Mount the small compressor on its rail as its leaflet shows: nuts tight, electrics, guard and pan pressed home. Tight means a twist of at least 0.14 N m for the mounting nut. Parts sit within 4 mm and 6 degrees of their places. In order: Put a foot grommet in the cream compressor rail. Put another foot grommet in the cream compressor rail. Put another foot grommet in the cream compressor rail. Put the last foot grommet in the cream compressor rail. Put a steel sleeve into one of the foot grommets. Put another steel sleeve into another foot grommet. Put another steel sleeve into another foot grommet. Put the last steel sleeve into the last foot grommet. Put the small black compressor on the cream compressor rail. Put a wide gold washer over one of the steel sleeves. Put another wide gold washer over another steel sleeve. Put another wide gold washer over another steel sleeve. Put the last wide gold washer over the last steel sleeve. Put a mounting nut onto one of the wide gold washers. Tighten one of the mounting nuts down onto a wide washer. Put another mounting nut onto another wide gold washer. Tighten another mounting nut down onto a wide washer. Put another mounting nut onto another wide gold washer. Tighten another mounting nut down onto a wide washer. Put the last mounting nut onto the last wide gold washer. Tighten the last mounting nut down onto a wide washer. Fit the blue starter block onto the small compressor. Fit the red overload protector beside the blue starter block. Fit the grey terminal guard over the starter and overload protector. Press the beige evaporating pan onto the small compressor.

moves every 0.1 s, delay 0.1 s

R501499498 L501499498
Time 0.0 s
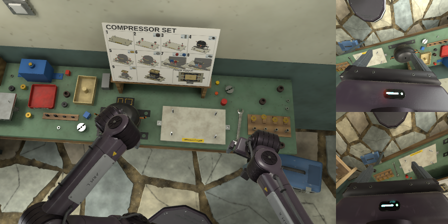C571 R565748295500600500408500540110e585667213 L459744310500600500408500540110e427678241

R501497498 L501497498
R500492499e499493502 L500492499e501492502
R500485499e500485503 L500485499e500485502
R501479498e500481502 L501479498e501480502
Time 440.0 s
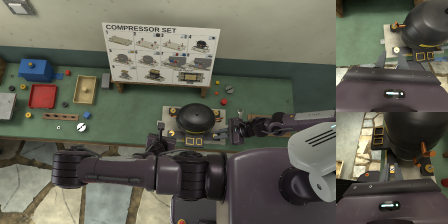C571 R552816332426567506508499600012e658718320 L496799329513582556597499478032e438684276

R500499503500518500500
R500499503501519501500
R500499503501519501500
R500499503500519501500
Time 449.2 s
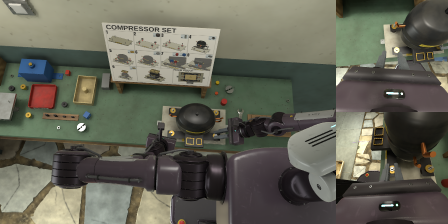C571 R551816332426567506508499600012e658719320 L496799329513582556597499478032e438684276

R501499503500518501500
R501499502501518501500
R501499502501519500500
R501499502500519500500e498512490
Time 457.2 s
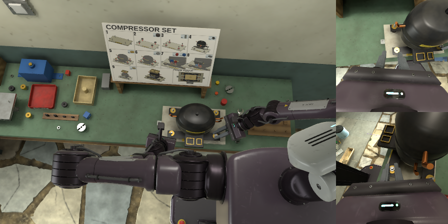C571 R551816331429567481474500597012e651713327 L496799329513582556597499478032e438684276

R500499503501515500500
R500499503501518501500e512508490
R500499503500519501500
R500499503500519501500
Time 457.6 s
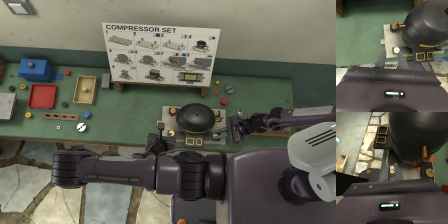C571 R551816332426567498497499600012e656716323 L496799329513582556597499478032e438684276

R500499503501519500500
R500499503501518500500
R500499503500518501500
R500499503500519501500
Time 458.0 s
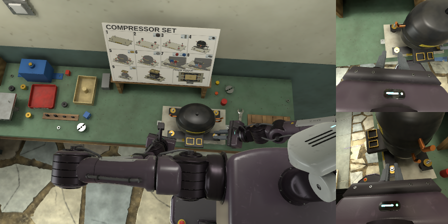C571 R551816332429568519525499597012e660722317 L496799329513582556597499478032e438684276

R500499503500519501500
R500499502500518501500
R501499502501518501500
R501499502501519501500
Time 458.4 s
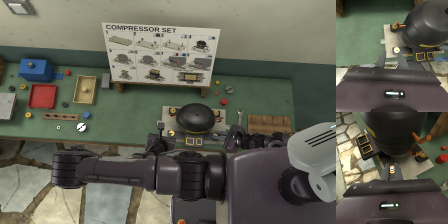C571 R552816333437567538551499586012e660728310 L496799329513582556597499478032e438684276

R501499502500519500500
R501499502500518500500
R501499502500518501500
R501499502501518501500
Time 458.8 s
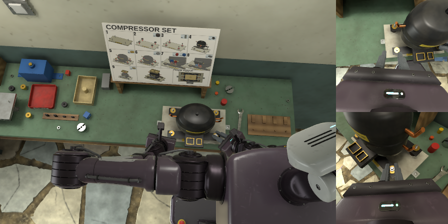C571 R552816333450567555573499568012e655735305 L496799329513582556597499478032e438684276

R501499502501518501500
R500499501500518501500
R500499501500518501500
R500499501501518501500
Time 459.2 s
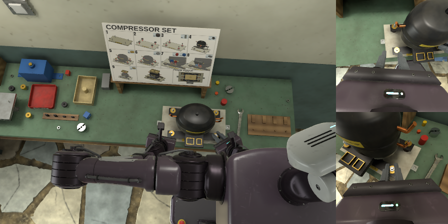C571 R552816333468567567589499545012e646742301 L496799329513582556597499478032e438684276

R500499501501518501500
R500499501500518501500
R500499501500518501500
R500499501501518501500
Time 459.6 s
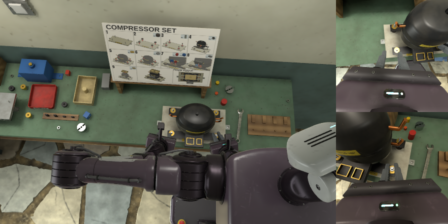C571 R553816334488567573598499517012e632747297 L496799329513582556597499478032e438684276

R500499501501518501500
R500499501500517501500e467501495
R500499500500514501500e472499497
R500499500501511501500e477499498
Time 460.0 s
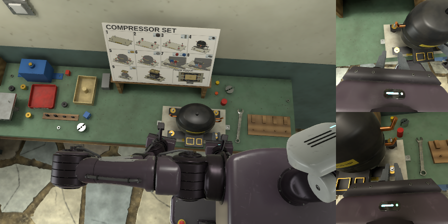C571 R553816334508567574599499490012e618748295 L496799329513582556597499478032e438684276

R499499501501506501500e486499500
R499499501
hold
hold
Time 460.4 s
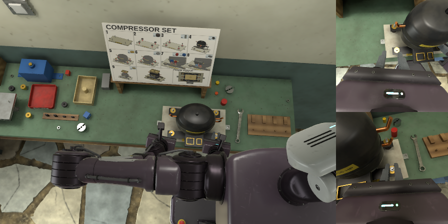C571 R553816334514567573598499481012e615747295 L496799329513582556597499478032e438685276

R499499501501500500509
hold
hold
R500499500500499501500
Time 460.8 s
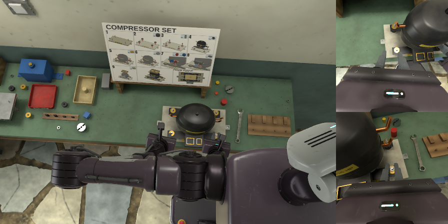C571 R553816334515567573598499481021e614747295 L496799329513582556597499478032e438685276

R501499499500498501500
R501499499500494500500
R500499498500490500500
R501499499500486500500
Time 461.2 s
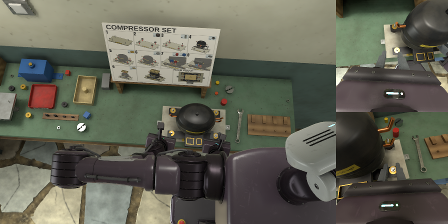C571 R553816334510567574599500487021e619747296 L496799329513582556597499478032e438684276

R500499499500483500500
R500499500501482500500
R500500499501481500500
R500500499500481500500
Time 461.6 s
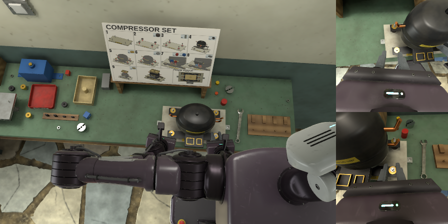C571 R553816334494567574600499509021e629746298 L496799329513582556597499478032e438685276

R499499499499482501500
R499499499500482501500
R500500498500481500500
R500500498500481500500
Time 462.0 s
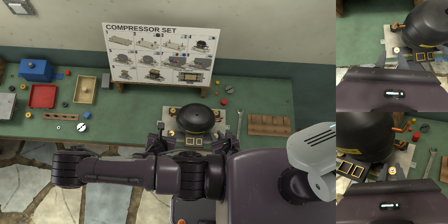C571 R552816334470567568591499541021e646741302 L496799329513582556597499478032e438684276

R500500499500482500500
R500500499500482500500
R500499499500482501500
R501500498500482500500
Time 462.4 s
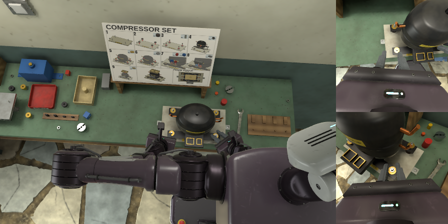C571 R552816334453567558576499564021e655735306 L496799329513582556597499478032e438684276

R501500498499481500500
R500500498499481500500
R500499499500482500500
R501500499500482500500
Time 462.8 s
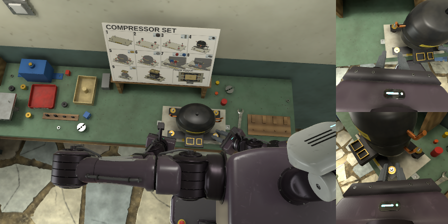C571 R551817333438567541555499584021e659728311 L496799329513582556597499478032e438684276

R501500499500482500500
R500499499500482500500
R500499498500482500500
R500500498500482500500
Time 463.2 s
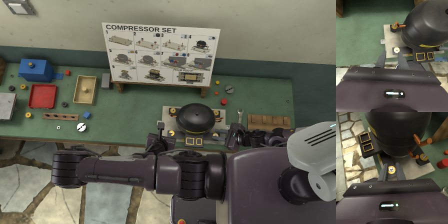C571 R551817333429567523530499595021e660722317 L496799329513582556597499478032e438684276

R500500499500482500500
R501499498500482500500
R501499498500481500500e487486516
R501500499500481500500e484487516
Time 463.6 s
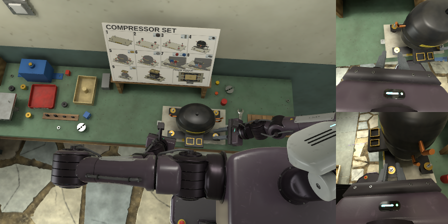C571 R551817333426567502502499600021e656716323 L496799329513582556597499478032e438684276

R501500499500482500500e483490514
R501499499500485500500
R501499499500489500500
R501499499500494500500
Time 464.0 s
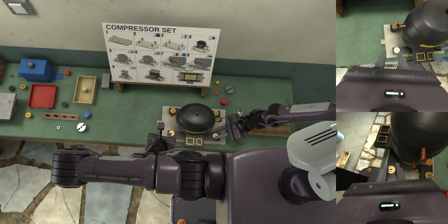C571 R551817332428567483477499597021e649713328 L496799329513582556597499478032e438684276

hold
hold
R501500499500500500497
hold
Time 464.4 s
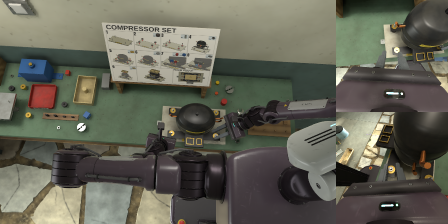C571 R551817332428567480473500596021e649712328 L496799329513582556597499478032e438684276

hold
R501499500501500500497
hold
R500499502500501500497
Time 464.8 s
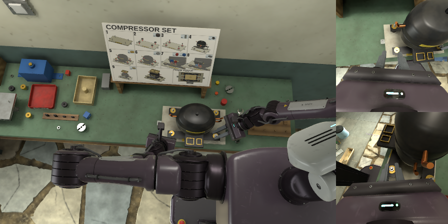C571 R551817332429567480473500596015e649712328 L496799329513582556597499478032e438684276

hold
R500499503501500500497
hold
R500499503501501500497
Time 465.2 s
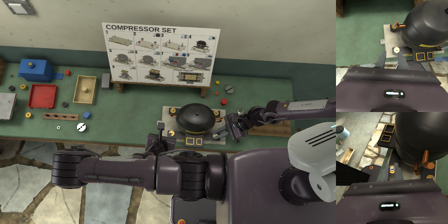C571 R551817331429567479472500596012e648712328 L496799329513582556597499478032e438684276

hold
R500499503501506501500
R500499503501511501500
R500499503501515500500
R500499503501518500500
